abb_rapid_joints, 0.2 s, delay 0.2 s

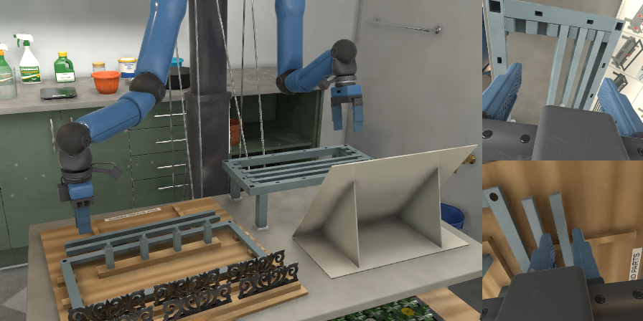R joints 54 23 66 0 -88 41, 373 -612 922, 0 0 -100, -100 8 0, 24. L joints -6 -2 125 1 -108 86, 445 174 1073, 25 -5 -97, 95 -17 26, 94. Torso joints 845. Base. Camera 1412 -826 1492, -78 50 -37, 53 85 2
T_ROB_R: MoveAbsJ [53.5,23.1,65.6,-0.1,-88.5,41.1], vmax, fine, tool0;
T_ROB_R: g_MoveTo 24.4;
T_ROB_L: MoveAbsJ [-5.8,-2.0,125.4,1.3,-108.4,86.2], vmax, fine, tool0;
T_ROB_L: g_MoveTo 94.0;
Set_torso [844.9];
Set_base [0.0,0.0,0.0];

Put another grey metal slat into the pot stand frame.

T_ROB_R: MoveAbsJ [53.5,24.6,59.0,-0.2,-83.4,41.2], vmax, fine, tool0;
Set_base [0.2,-0.1,0.0];
